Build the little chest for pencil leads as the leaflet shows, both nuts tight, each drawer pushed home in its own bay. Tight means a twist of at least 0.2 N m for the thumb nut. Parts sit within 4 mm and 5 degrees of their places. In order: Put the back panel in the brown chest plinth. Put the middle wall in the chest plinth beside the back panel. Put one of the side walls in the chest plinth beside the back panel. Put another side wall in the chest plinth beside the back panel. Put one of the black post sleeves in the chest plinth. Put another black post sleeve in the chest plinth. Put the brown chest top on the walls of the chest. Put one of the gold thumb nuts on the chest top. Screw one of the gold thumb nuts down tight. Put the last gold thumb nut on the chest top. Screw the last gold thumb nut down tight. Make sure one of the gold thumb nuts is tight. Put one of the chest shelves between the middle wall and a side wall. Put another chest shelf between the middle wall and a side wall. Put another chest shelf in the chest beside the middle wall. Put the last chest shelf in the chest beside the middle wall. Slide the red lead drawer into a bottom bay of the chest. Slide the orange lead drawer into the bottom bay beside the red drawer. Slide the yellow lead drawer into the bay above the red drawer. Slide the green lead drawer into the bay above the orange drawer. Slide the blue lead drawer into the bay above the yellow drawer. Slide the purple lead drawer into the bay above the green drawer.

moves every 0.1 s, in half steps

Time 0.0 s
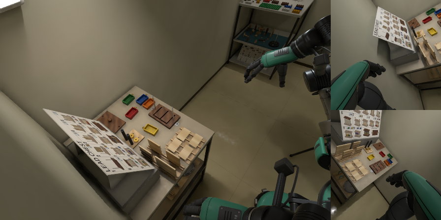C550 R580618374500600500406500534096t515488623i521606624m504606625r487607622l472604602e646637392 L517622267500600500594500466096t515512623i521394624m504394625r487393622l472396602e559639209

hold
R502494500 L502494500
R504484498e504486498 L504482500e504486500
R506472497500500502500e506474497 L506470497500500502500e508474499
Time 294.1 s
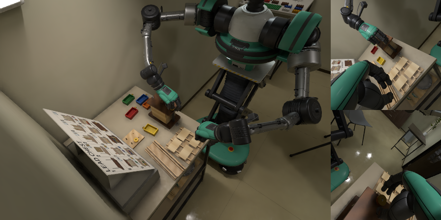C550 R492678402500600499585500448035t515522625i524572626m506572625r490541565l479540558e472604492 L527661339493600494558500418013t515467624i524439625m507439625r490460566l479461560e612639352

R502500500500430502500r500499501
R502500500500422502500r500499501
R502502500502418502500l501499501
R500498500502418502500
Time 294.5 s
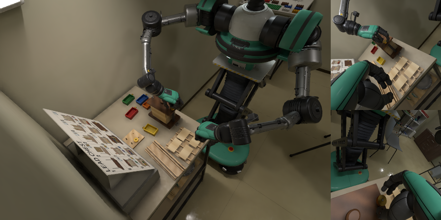C550 R492678402499600499600501505035t515522625i524572626m506572625r490540566l479539559e473606478 L527661339493600494558500418013t515467624i524439625m507439625r490460566l479461560e612638353

R500500500502418502500
R500500500502418502500
R500500500502418502500
R500500500502418502500
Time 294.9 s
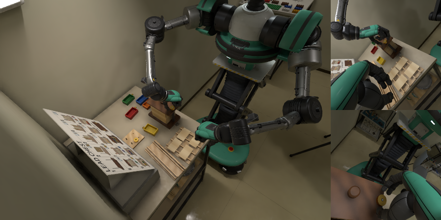C550 R492678402500600499579501562035t515522625i524572626m506572625r490540566l479539560e478607464 L527661339493600494558500418013t515467624i524439625m507439625r490460566l479461560e612638353

R500500500500418502500e522488449
R500498500500418502500
R500498500500418504500
R500498500500418504500
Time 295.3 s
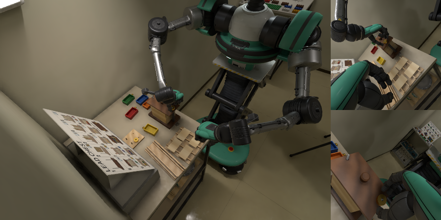C550 R493678402499600499528501596035t515522625i524572626m506572625r490540566l479539560e482604455 L527661339493600494558500418013t515467624i524439625m507439625r490460566l479461560e612639353

R500498500502418502500
R500500500502418502500
R500500500500418502500
R500498500500418502500e502472500
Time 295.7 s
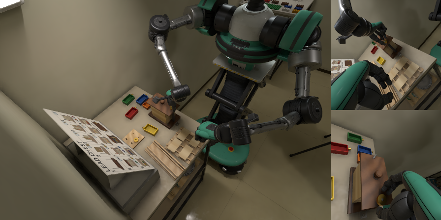C550 R492678402499600499466501594035t515522625i524572626m506572625r490540566l479539560e483601453 L527661339493600494558500418013t515467624i524439625m507439625r490460566l479461560e612638353

R500498500500420502500
R500498500500420502500
R500498500500418502500
R502500502502418500500
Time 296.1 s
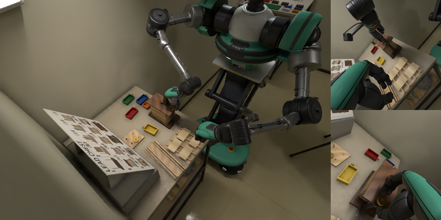C550 R492678402499600499418500557035t515522625i524572626m506572625r490540566l479539560e482595456 L527661339493600494558500418013t515467624i524439625m507439625r490460566l479461560e612639352

R500500502502420500500
R500500500500420502500e488470538
R500498500500420502500
R500498500500420500500
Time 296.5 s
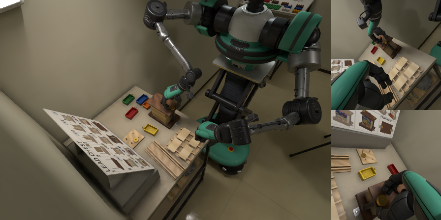C550 R492678402499600499400499499035t515522625i524572626m506572625r490540566l479539560e480589464 L527661339493600494558500418013t515467624i524439625m507439625r490460566l479461560e612639352

R500498500500418500500e476496571
R500500502500418500500e473512582
R500500504500420500500e475524592
R500500502500420500500e478538599
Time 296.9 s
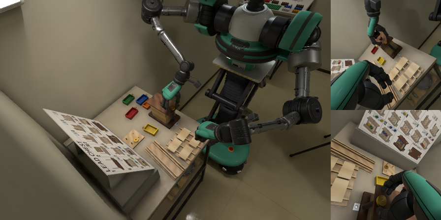C550 R493678402499600500419499441035t515522625i524572626m506572625r490540566l479539560e475590480 L527661339493600494558500418013t515467624i524439625m507439625r490460566l479461560e612639352

R500504502500418500500e484548599
R498498500498420500500e495542591
R498500500498426500500e501530572
R498500500500438498500
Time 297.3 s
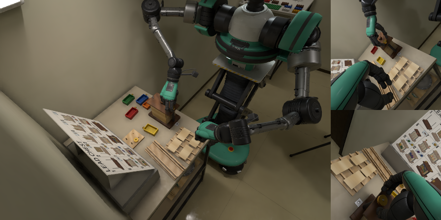C550 R493678402499600499465499406035t515522625i524572626m506572625r490540566l479539560e473599499 L527661339493600494558500418013t515467624i524439625m507439625r490460566l479461560e612639352

R496498500500454498500e504510530
R496502500498474498500
R498500500498490498500
R498498500500498500500
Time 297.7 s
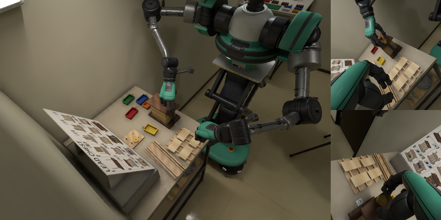C550 R492678402500600498482498402035t515522625i524572626m506572625r490540566l479539560e473600503 L527661339493600494558500418013t515467624i524439625m507439625r490460566l479461560e612639352

R500500500
hold
hold
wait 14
R500502502
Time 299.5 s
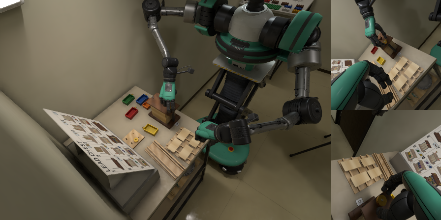C550 R492678402500600499482499402035t515522625i524572626m506572625r490540566l479539560e473600503 L527661339493600494558500418013t515467624i524439625m507439625r490460566l479461560e612639352

R500504502
R502506500
R500506500
R500504500
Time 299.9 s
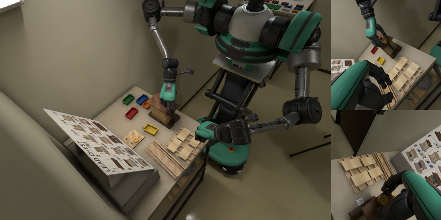C550 R492679402500600499482499402035t515522625i524572626m506572625r490540566l479539560e473600502 L527661339493600494558500418013t515467624i524439625m507439625r490460566l479461560e612639352

R500502502
hold
R500500500
hold
R500500500
Rt500503500i500496500m500498500
Rt500505500i500494500m500495500
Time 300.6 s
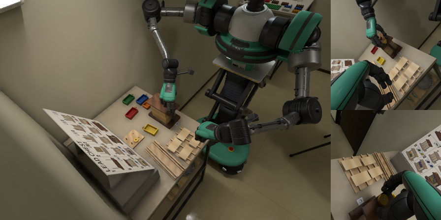C550 R492680402500600499482499402034t515522625i524571626m506572625r490540566l479539560e473601503 L527661339493600494558500418013t515467624i524439625m507439625r490460566l479461560e612639352

Rt500505500i500493500
Rt500505500i500493500m500495500
Rt500505500i500493500m500495500
Rt500505500i500493500m500495500
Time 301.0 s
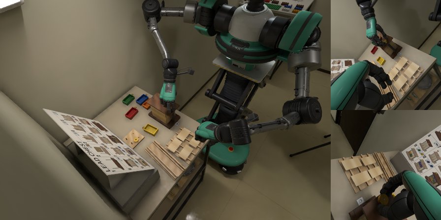C550 R492680402500600499482499402021t515528625i524563626m506565625r490540566l479539560e473601503 L527661339493600494558500418013t515467624i524439625m507439625r490460566l479461560e612639352

Rt500500499i500498499m500495500
Rt500502500i499497499m500499500
Rt500508498i499493498m500498499l500500499
Rt501514497i499491498m500496498r500500497l500500498
Rt501517495i498489497m500494497l500500497
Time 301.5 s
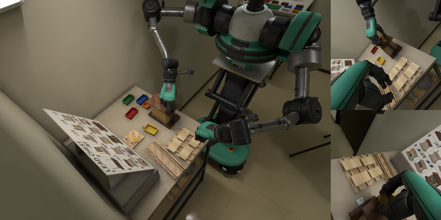C550 R492680402500600499482499402018t515529625i525561626m506563625r490540564l479539558e473601502 L527661339493600494558500418013t515467624i524439625m507439625r490460566l479461560e612639352

R500500500500502500500r500500497
R500500500500512500500m500494498r500500497l501501497
R500500500500526500500m500494498r500500497
R500500500500544500500r500500497l501501498
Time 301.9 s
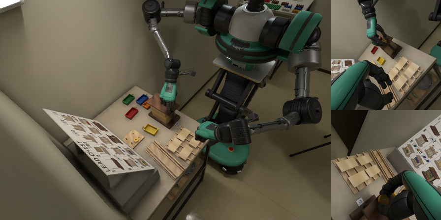C550 R492680402500600499468499405017t514530624i524561626m506563625r490540561l480540555e473602502 L527661339493600494558500418013t515467624i524439625m507439625r490460566l479461560e612639352

R498500500500558500500r500500497l500500498
R498500500500564500500
R498500500500564500500t503515496m499493497r500501497l500500498
R498500500500564500500
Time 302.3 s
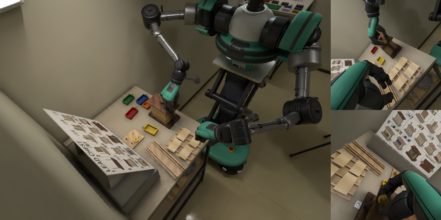C550 R492680402500600498428499430017t514529624i524560626m506563625r491540558l479540553e472604494 L527661339493600494558500418013t515467624i524439625m507439625r490460566l479461560e612639352

R498500502500564500500
R500502502500564500500r499501499l500501499
R500502502500564500500
R500500502500564500500e511508438
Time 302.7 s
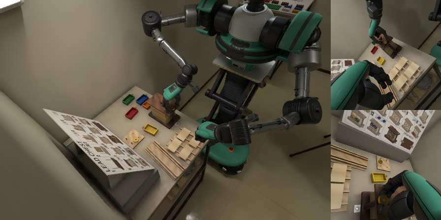C550 R492680402499600498404499472017t515529624i524560626m506562625r490541557l479541551e473607481 L527661339493600494558500418013t515467624i524439625m507439625r490460566l479461560e612639352

R500500502502564500500r500502499l500501499
R500502502502564498500
R502502502500564498500
R502502502500562500500e516494448
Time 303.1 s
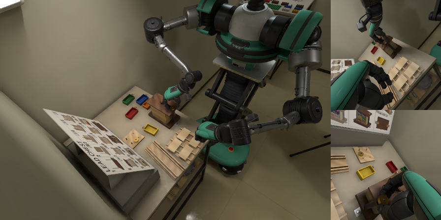C550 R492680402499600498402500520017t515529624i524561626m506563625r490543556l478542551e476610470 L527661339493600494558500418013t515467624i524439625m507439625r490460566l479461560e612638353

R502502502500562500500e518470446
R502502502502564498500e520464449
R502502502502564498500e523462453
R502502502500564498500e521466459
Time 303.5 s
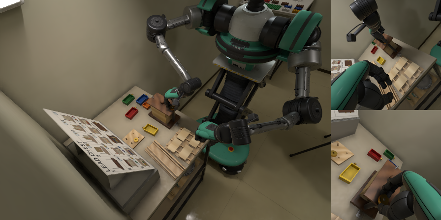C550 R492680402499600499423500563017t515529624i524561626m506562625r490543556l478542551e480603459 L527661339493600494558500418013t515467624i524439625m507439625r490460566l479461560e612639353

R502500502500564498500e520476465
R502500502500562498500e515488476
R502500500500562498500
R502502500500564498500
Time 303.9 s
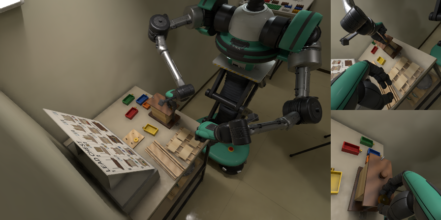C550 R492680402499600499461500592017t515529624i524561626m506562625r490543556l478542551e483600453 L527661339493600494558500418013t515467624i524439625m507439625r490460566l479461560e612638353

R502502502498564498500
R502500502498562500500
R502500500500562498500
R502502500500564498500
